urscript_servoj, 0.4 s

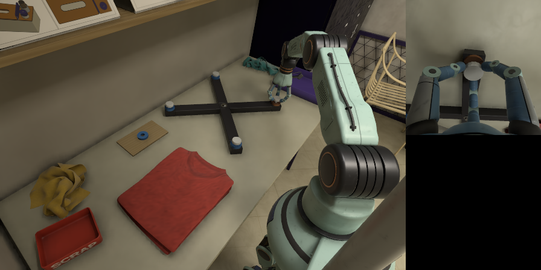R joints 55 65 52 4 61 -169, 384 -554 70, 0 1 -100, -38 92 1, 35, tips 0 -25 145, 22 13 145, -22 13 146. Torso joints 321. Base. Camera 65 472 761, 44 -57 -70, -77 -64 4
servoj([0.9570, 1.1331, 0.9161, 0.0670, 1.0598, -2.9510])
rq_move(193)
set_thumb([0.000, -0.025, 0.145])
set_index([0.022, 0.013, 0.145])
set_middle([-0.022, 0.013, 0.146])
set_torso([0.321])
set_base([0.000, 0.000, 0.0000])

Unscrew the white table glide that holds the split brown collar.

servoj([0.9584, 1.1348, 0.9094, 0.0690, 1.0650, -2.6902])
rq_move(195)
set_thumb([0.000, -0.026, 0.145])
set_index([0.023, 0.014, 0.146])
set_middle([-0.023, 0.013, 0.146])
